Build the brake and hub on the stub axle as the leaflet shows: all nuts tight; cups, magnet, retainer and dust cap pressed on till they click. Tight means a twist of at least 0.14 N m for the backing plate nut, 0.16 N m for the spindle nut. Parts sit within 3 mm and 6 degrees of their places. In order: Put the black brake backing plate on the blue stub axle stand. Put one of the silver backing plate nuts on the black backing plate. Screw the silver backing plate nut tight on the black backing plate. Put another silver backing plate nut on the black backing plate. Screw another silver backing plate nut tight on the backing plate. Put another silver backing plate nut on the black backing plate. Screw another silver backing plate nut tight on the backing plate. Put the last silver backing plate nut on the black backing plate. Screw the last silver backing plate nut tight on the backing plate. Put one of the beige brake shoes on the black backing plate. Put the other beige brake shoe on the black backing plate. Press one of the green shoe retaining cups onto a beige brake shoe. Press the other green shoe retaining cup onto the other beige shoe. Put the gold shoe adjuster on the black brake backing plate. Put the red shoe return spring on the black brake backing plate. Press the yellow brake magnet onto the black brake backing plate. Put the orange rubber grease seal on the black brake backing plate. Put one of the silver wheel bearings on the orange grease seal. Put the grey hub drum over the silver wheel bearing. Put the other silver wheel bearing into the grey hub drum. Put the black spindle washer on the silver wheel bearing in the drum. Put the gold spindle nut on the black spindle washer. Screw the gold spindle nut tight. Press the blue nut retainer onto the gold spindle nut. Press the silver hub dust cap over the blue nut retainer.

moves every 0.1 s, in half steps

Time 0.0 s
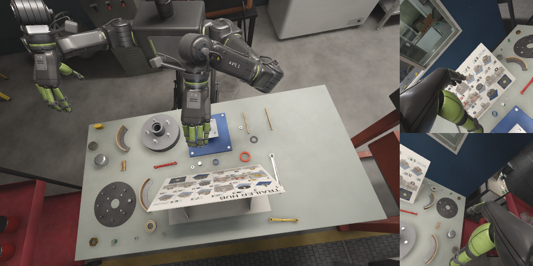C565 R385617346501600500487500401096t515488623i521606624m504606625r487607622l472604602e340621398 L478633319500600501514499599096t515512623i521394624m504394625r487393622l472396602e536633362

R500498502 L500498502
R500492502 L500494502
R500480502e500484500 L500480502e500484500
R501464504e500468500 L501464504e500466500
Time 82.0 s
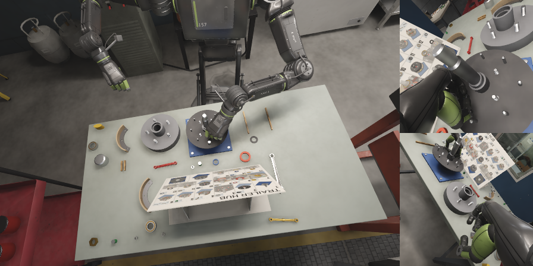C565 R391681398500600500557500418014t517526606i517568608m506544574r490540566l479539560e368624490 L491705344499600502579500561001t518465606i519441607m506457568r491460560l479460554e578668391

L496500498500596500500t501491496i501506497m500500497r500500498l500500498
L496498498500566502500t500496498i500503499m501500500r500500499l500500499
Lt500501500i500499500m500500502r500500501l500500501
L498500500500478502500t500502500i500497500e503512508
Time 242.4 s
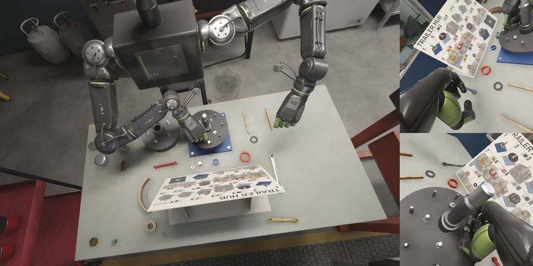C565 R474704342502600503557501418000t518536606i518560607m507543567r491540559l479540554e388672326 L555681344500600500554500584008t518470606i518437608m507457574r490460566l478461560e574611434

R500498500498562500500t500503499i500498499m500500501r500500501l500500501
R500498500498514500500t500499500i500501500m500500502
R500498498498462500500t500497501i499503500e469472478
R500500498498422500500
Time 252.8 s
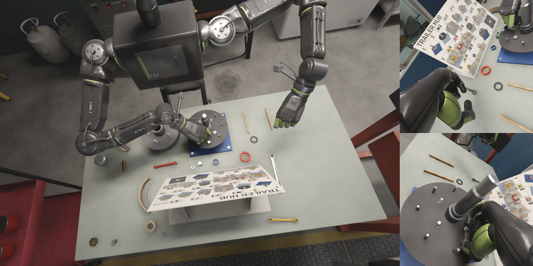C565 R474704341501600503592500460000t518536606i522559606m506543570r490540562l479540556e378661321 L555681344500600500554500584008t518470606i518437608m507457574r490460566l478461560e574611434

R500496502502604498500m500500497r500500497l500500498
R500498502502606500500t502512493i499491495m500500497l500500498e591562530
R498498500500596500500t502508495i502494497
R498498500500556500500t500503499i501498499m500500501r500500501l500500501
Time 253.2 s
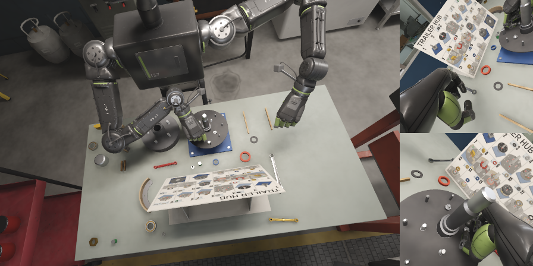C565 R474704342503600502544500410000t517536606i520559607m506543567r491540559l479540554e393675328 L555681344500600500554500584008t518470606i518437608m507457574r490460566l478461560e574611434

R500498500500508500500t500499500i500501500m500500502
R500500498498456502500t500497501i500503500
R500500498496420501500e432450467
R498500500498402500500
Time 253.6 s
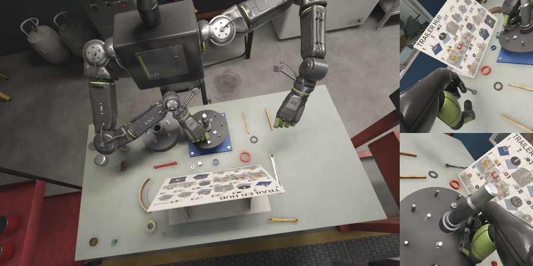C565 R474704341501600502575500433004t517533607i520562607m506543569r491540561l478540555e388671325 L555681344500600500554500584008t518470606i518437608m507457574r490460566l478461560e574611434

R498498500498398500500t500499500
R496500499498400500500
R496500499498410498500
R498496500501446496500t498500499
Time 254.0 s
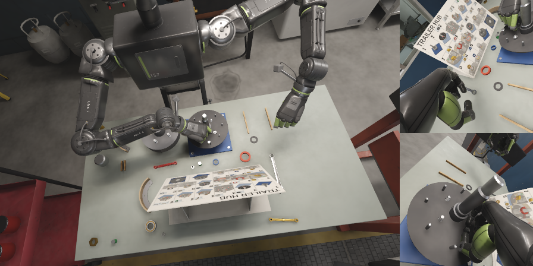C565 R474705341500600502600500495005t517532607i520562607m506543569r491540561l478540555e377656319 L555681344500600500554500584008t518470606i518437608m507457574r490460566l478461560e574611434

Rt499500499
R498498502500496498500
Rt500499500i499500500m500500502r500500502l500500502
Rt501498500i499501500m500500504r500500503l501499503
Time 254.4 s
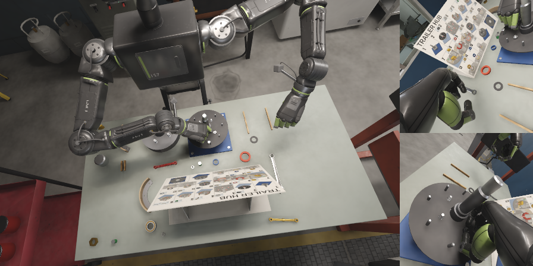C565 R474704341501600502600499498005t516532606i519562607m506543570r491540562l478540556e376655319 L555681344500600500554500584008t518470606i518437608m507457574r490460566l478461560e574611434

Rt501501500i499499501m500500505r499500505l500499504
R498498502500498500500t501506498i500495499m500500502r499500503l500499502
R498498502502506500500t501503500i500497501m500501502r500500502l500500502
R498500502502542502500t501508497i501493497m500500499r500500499l501500499
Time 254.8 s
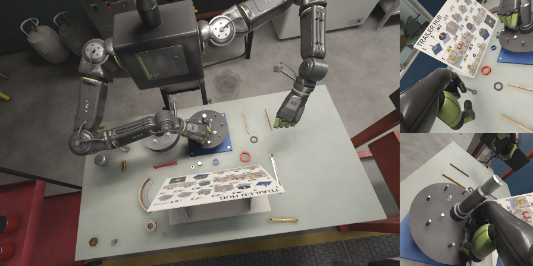C565 R474704341500600503600500493002t518534606i519559607m506543574r490540565l478539559e376655319 L555681344500600500554500584008t518470606i518437608m507457574r490460566l478461560e574611434

R498498502502578500500t500504499i500498499m500500498r500501498l501501498e524552519
R500498502500596500500i500497498m500500497r500500497
R500498502500604500500m500500497r500500497l500500498
R500498502502606498500t501505498i501495498m500500497r500500497l500500498e587566531
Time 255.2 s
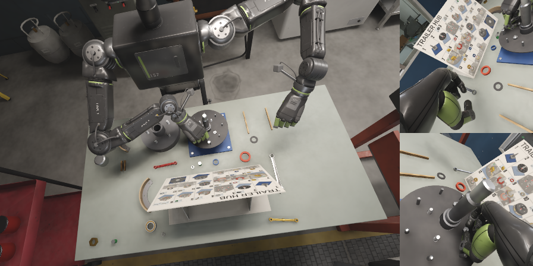C565 R474704341502600503571500430001t516535606i518559607m507543570r490540562l479540557e384668324 L555681344500600500554500584008t518470606i518437608m507457574r490460566l478461560e574611434

R499500504502598498500t502504498i501497499r500500498
R500500502500560500500t500502499i500499499m500500501r500500501l500500501
R500498502498512502500t500499500i500501500m500500502
R498500500498462502500t499496501i499504500
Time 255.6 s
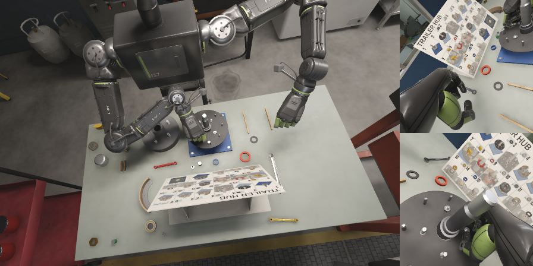C565 R475704342503600502547500412002t516534606i518560607m507543570r490540563l478540557e395675329 L555681344500600500554500584008t518470606i518437608m507457574r490460566l478461560e574611434

R498500498498422502500t500496501e432450467
R496498499498402500500t500498500
R498498502498396498500t501499500m500500501r500500501l501500501
R496500501498398500500
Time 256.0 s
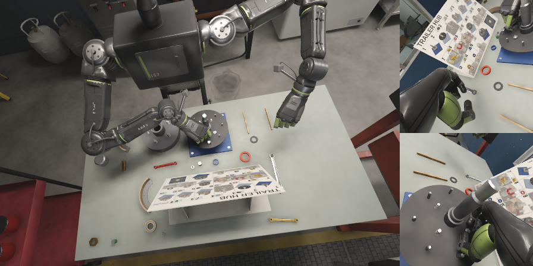C565 R475704342500600503593501464004t519533606i518563607m507543571r490540563l479540558e381663322 L555681344500600500554500584008t518470606i518437608m507457574r490460566l478461560e574611434

R494500499498406498500i500496501m500500503r500500503l500499502
R496498498499440496500t499505498i501495498m500500502r500500502l500500501
R498496500501482496500t501515493i502488493m500500499r500501499l500500499
R498498504502536498500t500502500i500499500m500500501r500500501l500500501
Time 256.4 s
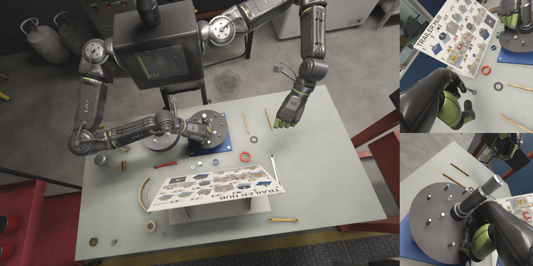C565 R474705341500600503600500494001t517535605i518559606m507543572r490541564l479539558e377654319 L555681343500600500554500584008t518470606i518437608m507457574r490460566l478461560e574611434

R498498502502580500500t500501500i500497500m499500500r499500500l501500500
R498498502502598500500t501501499i501496499m500500499r500500499l500500499
R498498502502604498500t501503499i501494498m500500497r500500497l500500498
R498498502502606500500t501504498i501494497m500500497r500500497l500500497
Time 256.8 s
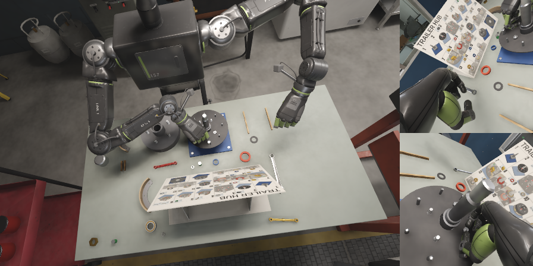C565 R474704341502600503571500430001t517534606i519558607m506543571r490540563l478539557e384668324 L555681344500600500554500584008t518470606i518437608m507457574r490460566l478461560e574611434

R498500504500598500500t501504498i500496498
R499500504498560500500t500501499i500499499m500500501r500500501l500500501
R500500502498514500500t500499500i500501500m500500502
R500500500498460502500t500496500i500503500e468472480
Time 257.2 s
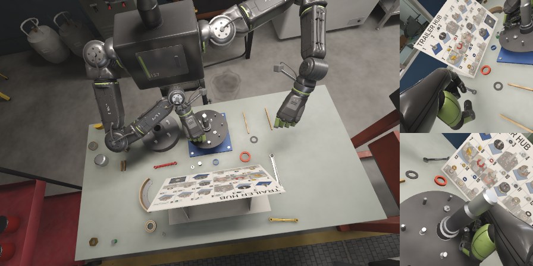C565 R474704342503600501547499412002t517534605i518559607m506543571r490540563l478539557e395676330 L555681344500600500554500584008t518470606i518437608m507457574r490460566l478461560e574611434

R498498500498422502500i500504500
R498498500498402500500m500500501r500500501
R498498502498398500500m500500502r500500502l501500501
R496500499498398500500t499499501
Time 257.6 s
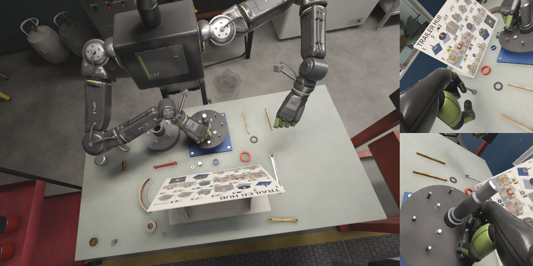C565 R475704342500600502593501464004t520533605i518563607m506543573r490540565l479539558e381665323 L555681344500600500554500584008t518470606i518437608m507457574r490460566l478461560e574611434

R492500499498406498500t498497502i500497501r500500502l501500502
R494498497501440496500t499504499i500494498r500501500l500500501
R498498500500482498500t501515493i502486493m500500497r500500497l500500498e499482492
R500498502502532500500t502524487i504480487
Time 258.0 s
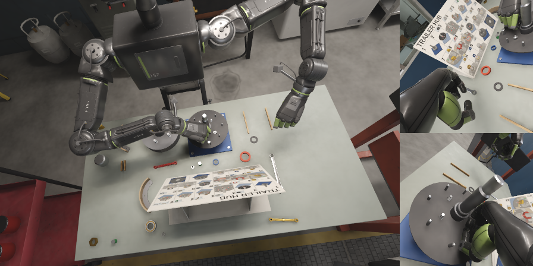C565 R474705341500600502600500495001t518534605i518559607m506543572r490540564l479539558e377655319 L555681343500600500554500584008t518470606i518437608m507457574r490460566l478461560e574611434

R498498502502574500500t502518490i504484490m500500497r500500497l501500497
R498498502502598498500t502514493i503487493m500500497r500500497l501501497
R498498500502604498500t501510495i502490495m500500497e563568526
R500498502502604498500t500508495i501491495m500500497r500500497l500500498
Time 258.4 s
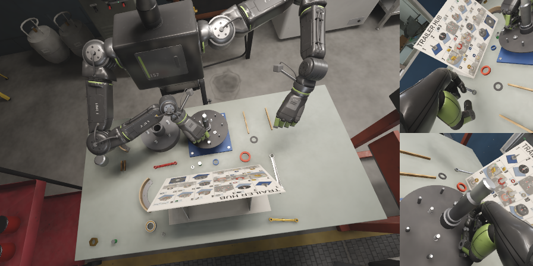C565 R474704341502600503573500431001t518535606i520559608m506543568r490540561l479540555e384667324 L555681344500600500554500584008t518470606i518437608m507457574r490460566l478461560e574611434

R500500502500600500500t500506497i499494496l500500498
R498500502500564500500t501503499i501498499m500500501r500501500l501500500
R498498502500518500500t501500500i502501500r500500502l500500501
R498500500498466500500t501497501i501503500e472476482
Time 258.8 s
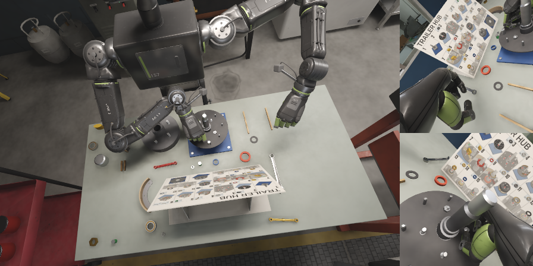C565 R475704342503600502547500411001t518535606i520559607m506543568r491540561l479540555e395676329 L555681344500600500554500584008t518470606i518437608m507457574r490460566l478461560e574611434

R498500498498424502500t501496502i501504500l500500501
R498498500498404502500
R498498502498398500500t500499499i500502500
R498500502498398500500i499501500m500500502r500500502l500500501e443424471
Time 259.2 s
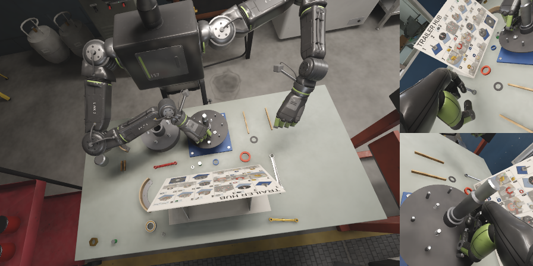C565 R475704342500600502593501462004t520533606i520563608m506543569r491540561l479540555e381664322 L555681344500600500554500584008t518470606i518437608m507457574r490460566l478461560e574611434

R496500501498404498500
R496498498501438496500t497498500r500500501
Rt499499500m500500502r500500501l500500501
R498498502500496498500i499500500m500500503r500500502l500500502
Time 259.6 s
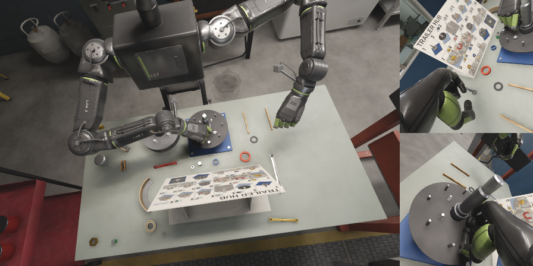C565 R474705341500600503600500498007t517531606i519563607m506543571r491540563l478540557e377654319 L555681343500600500554500584008t518470606i518437608m507457574r490460566l478461560e574611434

hold
Rt500499501r500500502l500500502
Rt500503501i499496501m500500501l501499502
R498498502500498500500t501505498i500495498l501499501
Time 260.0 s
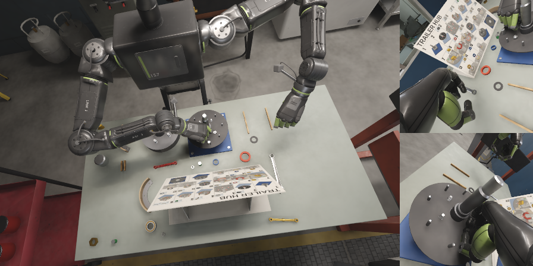C565 R474705341500600503600500498005t517532606i518561608m506543574r491540566l479539559e376654319 L555681344500600500554500584008t518470606i518437608m507457574r490460566l478461560e574611434

R498498502500500500500t500503500i500497500
R498498502502532500500t501504498i501495498m500501500r499500499l500500499
R498498502502572500500t500503499i500497499m500501498r499500498l500501498
R498498502502596500500
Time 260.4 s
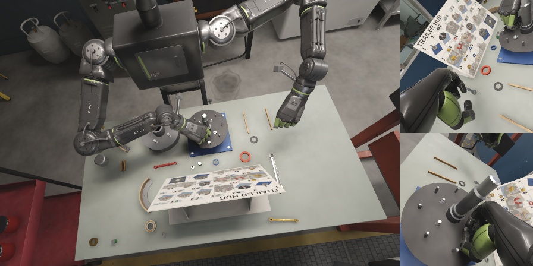C565 R474705341501600503594500465002t518534605i518559607m506544572r490540564l479540558e377659321 L555681344500600500554500584008t518470606i518437608m507457574r490460566l478461560e574611434

R498498502502604500500t500503499i501496498m500500497r500501498l500500498e563568524
R498498502500604500500t501504499i501495498m500500497r500501498l500500498
R498500504500602500500i501496498r500500498
R499498504500568500500t500502499i500499499m500500501r500499500l501500500
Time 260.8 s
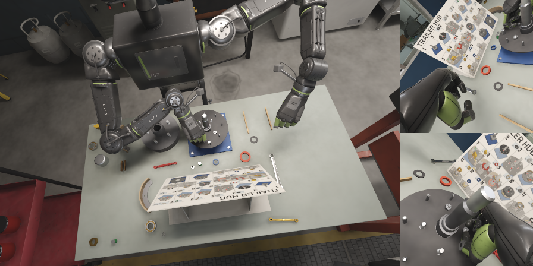C565 R474704341503600502547500411001t517534606i519559607m507544569r490540562l478540556e392673327 L555681344500600500554500584008t518470606i518437608m507457574r490460566l478461560e574611434

R499498504500524500500t499500500i500501500m500500502r500499501l500500501
R500500502498470500500t499497500i499503500e478478485
R498500500498428500500t500496500i499504500r500500501l500500501
R496498499498406500500
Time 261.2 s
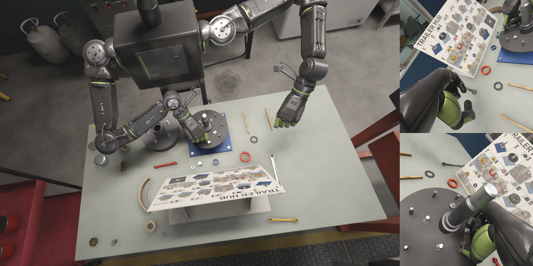C565 R474704341502600502570500429006t517531606i518562607m507544571r490540563l478540557e389671326 L555681344500600500554500584008t518470606i518437608m507457574r490460566l478461560e574611434

R498498502498398500500m500500501r500500501l501500501
R498500502496398499500t499499501m500500502r500500501e445424471
R494502499498402500500t497497502i500497501m500500503r500500502l500500502
R494498497501432496500t499502500i501496499m500500501
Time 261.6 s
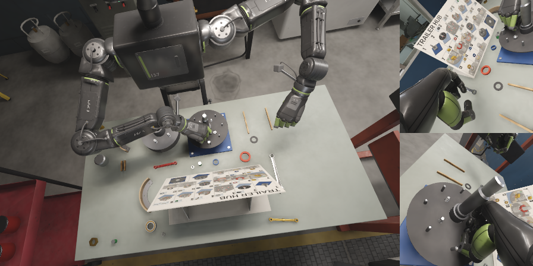C565 R474705341499600502600501492006t517531606i518561608m507544574r490540565l478539559e378655319 L555681344500600500554500584008t518470606i518437608m507457574r490460566l478461560e574611434

R498496498501472496500t501513494i502488494m500500498r500501499l500500499
R498498502500524498500t500502500i500499500m500500501r500500501l501500501e500532512
R498498502502572500500t500503499i500496499m499500500r500501500l501500500
R498498502502598500500t501508496i502492496m500500497r500501498l500500498
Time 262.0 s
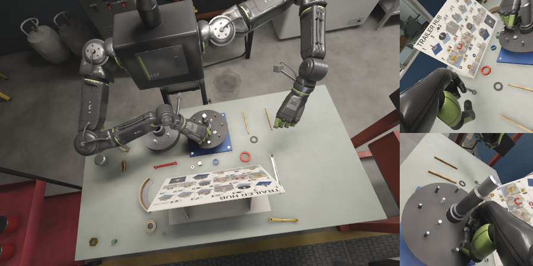C565 R474704341500600503594501465001t517535606i518559607m506544573r490540565l479539559e378659321 L555681344500600500554500584008t518470606i518437608m507457574r490460566l478461560e574611434

R498498502502604498500t501510495i502489494m500500497r500500497l500500497
R498498502502604498500t501508496i502491495m500500497r500500497
R498500502502602500500t501508496i501492496m500500498r500500498l501500498e594560534
R498498502500570500500t500503499i501497499m500500499r500501500l500501500
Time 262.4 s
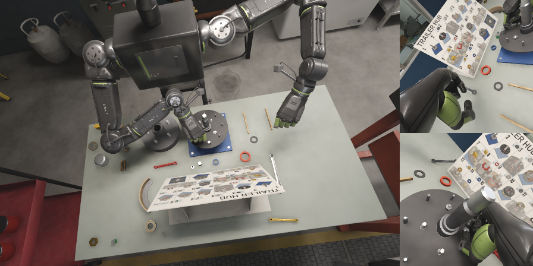C565 R474704341503600502547500412001t517534606i518558607m506544569r490541562l479540556e392674328 L555681344500600500554500584008t518470606i518437608m507457574r490460566l478461560e574611434

R498498502498524500500t500499500i500501500m500500501r500500502l500500501
R500500502498472500500t500497500i500503500r500500502
R500500500498428502500t501496500i500504500r500500501
R498498500498404502500t500497500m500500501l500500501e420438465
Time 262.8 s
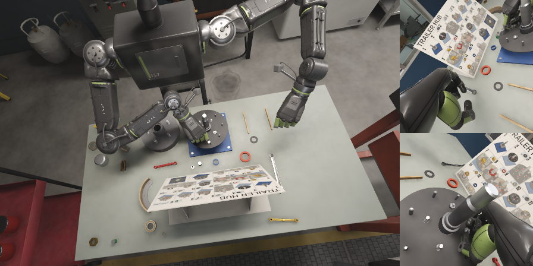C565 R474705341501600502571500429006t517531606i519562607m506544570r490541564l478540557e389672326 L555681344500600500554500584008t518470606i518437608m507457574r490460566l478461560e574611434

R498498502498398500500i499502500m500500502r500500501
R496498501498398498500t499499501m500500503r500500502l500500502
R494500499498402498500i500497500m500500503
R494498497499432496500t499502499i501496498m500500501
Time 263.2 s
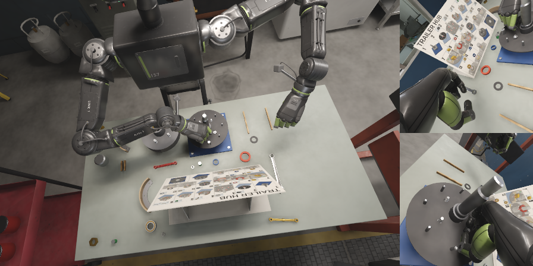C565 R474705341500600502600501492006t518531606i518561607m506544574r490541565l478540559e377657320 L555681344500600500554500584008t518470606i518437608m507457574r490460566l478461560e574611434

Rt501513494i502488494m500500498r500500498l501500498
R498500502502522500500t500501500i500499501m500500501r500499501l501500501
R498500502502568500500t500503500i500497500m500500501r500499500l501500500
R498498502502594498500t501508496i502492496m500500498r500500498l500500499e537566525
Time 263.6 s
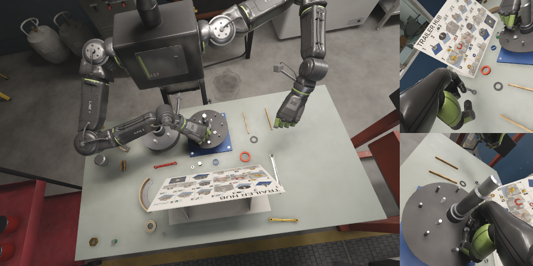C565 R474705341501600503594500467001t518535605i518559607m506543574r490540565l479539559e377659321 L555681344500600500554500584008t518470606i518437608m507457574r490460566l478461560e574611434

R498498502502602498500t502512494i503488493l500500497
R498498502502604500500t501510495i502490494m500500497r500500497e581566529
R498500502502604500500t501507496i500493495m500500497r500500498
R499498504500574500500t500503498i499496498m500500499r500500499
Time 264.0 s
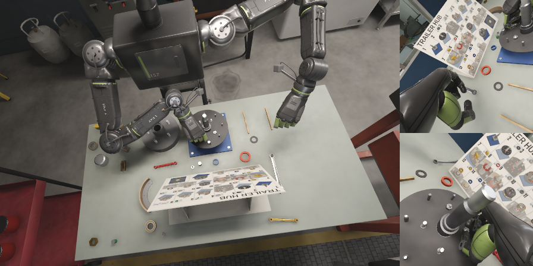C565 R474704341503600502548501412001t517535605i520558607m507544569r490540562l479539556e392673327 L555681344500600500554500584008t518470606i518437608m507457574r490460566l478461560e574611434

Rt500499500i500501500m500500502r500500501l500500501
R498498502498476500500t500497501i500503501e484482486
R500500500498430500500t500496501i500504500
R498500500498406500500r500500501l500500501
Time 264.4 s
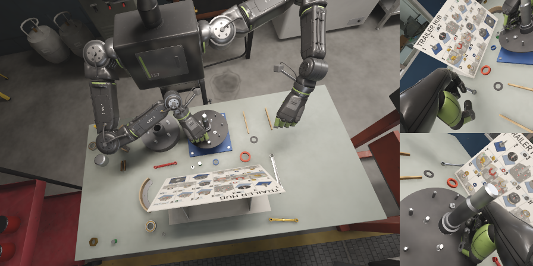C565 R474705341502600502569500428006t517531606i520562607m506544572r490540563l479539557e389672326 L555681344500600500554500584008t518470606i518437608m507457574r490460566l478461560e574611434

R498498502498400500500i499502500m500500502r500500502l500500502e423432468
R498498502498398500500
R494500499498400498500
R494498497499430496500t497497500i499501500
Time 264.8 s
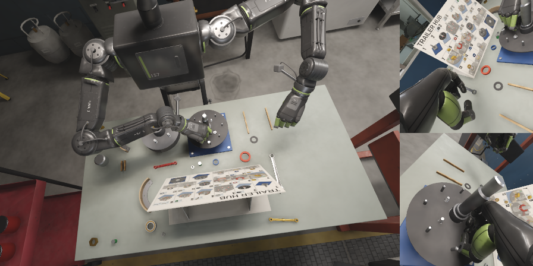C565 R474705341500600502600501492007t517531606i519563607m506544573r490540565l478539559e378657319 L555681344500600500554500584008t518470606i518437608m507457574r490460566l478461560e574611434

R496496498501470496500t499499500r500500501
Rt500499500m500500501
R500498502t501500500
hold
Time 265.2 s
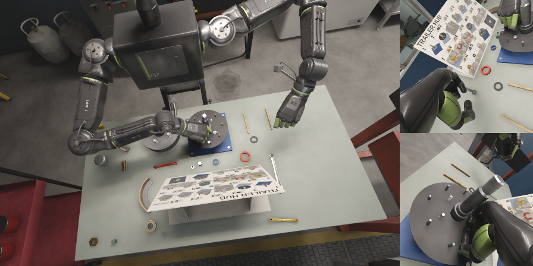C565 R474705341500600503600500499008t517530606i518564607m506544574r491540566l478539559e377654319 L555681344500600500554500584008t518470606i518437608m507457574r490460566l478461560e574611434

Rl500500501
Rt500503500
R498498502500498500500t501509497i501492497m500500498r500500499l501500499
R498498502500508500500t500504500i500497500m499500500r499500500l501500500
R498498502500546500500t501507497i501493497m500500499r500500499l500500499
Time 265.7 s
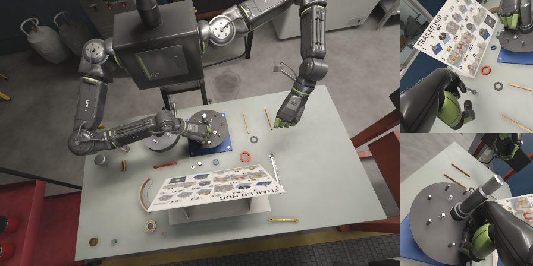C565 R474705341500600503600500497002t518534606i518559606m506543573r490540565l479539559e377654319 L555681344500600500554500584008t518470606i518437608m507457574r490460566l478461560e574611434

R498498502502582500500m500500498r500501498l500500498
R498498502502598500500t501507497i501494497m500500497r500500497
R500498502500604500500t501508497i502493497m500500497r500500497l500500497e569566525
R500498502500604500500t501509496i501492497m500500497r500500497
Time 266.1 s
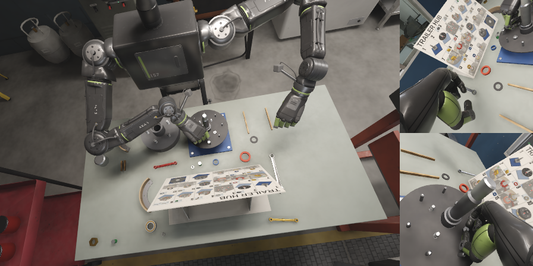C565 R474704341501600503576501435001t517535606i519559607m506544571r490540563l479540557e385667324 L555681344500600500554500584008t518470606i518437608m507457574r490460566l478461560e574611434

R499500504500594498500t502507496i501494497
R499500504500556498500t500502499i500499499m500500501r500500501l500500501
R500500502500510500500t500499500i500502500e516502500
R502500502498456502500t501497501i500503500m500500502r500500502e467470476
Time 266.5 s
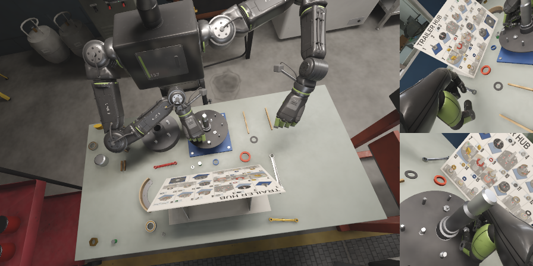C565 R474704341503600502544500410002t516534606i519560607m506543570r490540562l478540556e395675328 L555681344500600500554500584008t518470606i518437608m507457574r490460566l478461560e574611434

R500500500498418502500t501497501
R498498500498402500500t501498500
R498498502498398498500i499501500m500500501r500500501l501500501
R496498501498398500500t499498500m500500502
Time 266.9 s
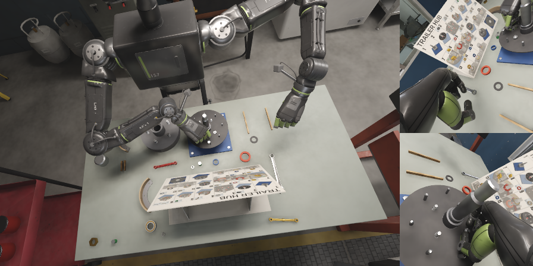C565 R475705342501600503590500457004t520533606i518562607m506543571r490540563l478540557e381663322 L555681344500600500554500584008t518470606i518437608m507457574r490460566l478461560e574611434

R494500499498408498500t498499500i500499501m500500503r500500503l500500503e469426474
R498498500501444496500t500506498i501495499m500500501r500500501l500500501
R498498500500488498500t501515493i502488494m500500498r500501498l500500499
R498498502502540498500t500501500i499500500m500500501r500500501l500500501e504542517
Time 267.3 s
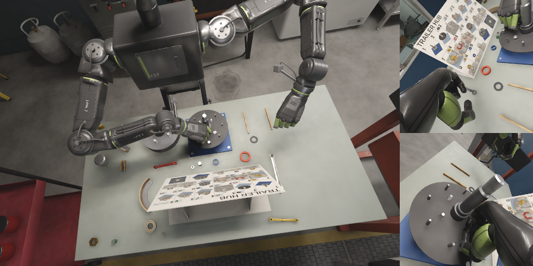C565 R474705341500600503600500497002t518534605i518560607m506543572r490540564l479539558e377653318 L555681343500600500554500584008t518470606i518437608m507457574r490460566l478461560e574611434

R498496502502582498500t500502499i500498499m500500501r499500500l501500500
R498496502502600498500t501503499m500500499r500500499l500500499
R500498502502604500500t501504498i501495498m500500497l500500497
R499498504502604500500t502505498m500500497r500500497e589564532
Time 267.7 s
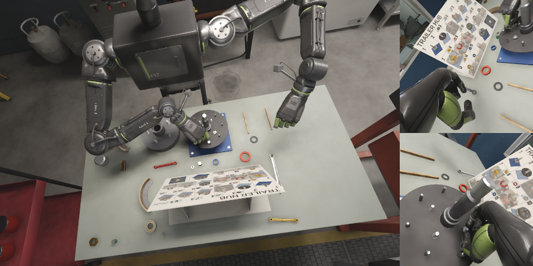C565 R474704341502600503577501436001t515534606i519558606m506543571r490540563l478539557e384668324 L555681344500600500554500584008t518470606i518437608m507457574r490460566l478461560e574611434

R499500506500596500500t502504498i500498500r500500499
R499500504498558500500t500501500i500501501m500500501r500500501l500500501
R500500502498508500500t499498500i499504501m500500502
R498500498498456502500t499496501i499505500
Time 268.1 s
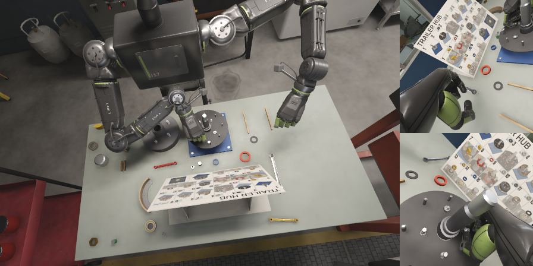C565 R474704342504600502545500411001t516535606i519558606m507543571r490540563l478539557e395676329 L556681344500600500554500584008t518470606i518437608m507457574r490460566l478461560e574611434

R498500498496420501500t499496500e432448465
R498500500498402500500t500498500l500500501
R498498502498398500500t501499500i499502501m500500501r500500501
R496500501498398500500i500501501
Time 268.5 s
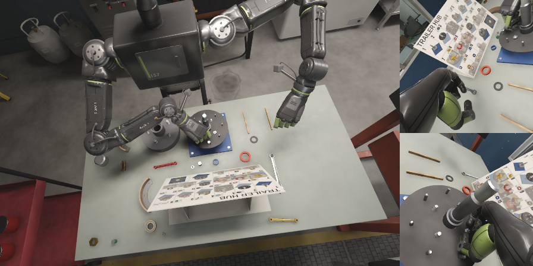C565 R475704342500600502590501457005t519533606i518562606m507543572r490540564l478539558e381663322 L555681344500600500554500584008t518470606i518437608m507457574r490460566l478461560e574611434

R494500499498408498500t499498501i500499502m500500502r500500502l501500502
R496496498501444496500t501507497i501495498m500500501r500500501l501500500
R498498500501488496500t502517492i502486493m500500498r500500498l501500498
R498500504502538498500t503524486i504480487m500500497
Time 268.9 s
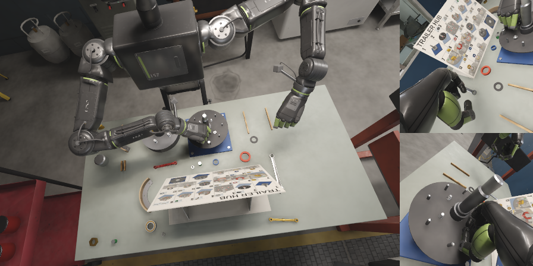C565 R474705341500600502600500497002t518534605i518559606m507543573r490540565l479539558e377655319 L555681343500600500554500584008t518470606i518437608m507457574r490460566l478461560e574611434

R498498504502578500500t500502499i500497500m500500501r500500501l500500501
R498500504502598500500t502508496i502491496m500500499r500500499l500500499e543566524
R500500502502604498500t503514492i503486492m500500497r500500497l500500498
R500500502502604498500t503513493i502488493m500500497r500500497
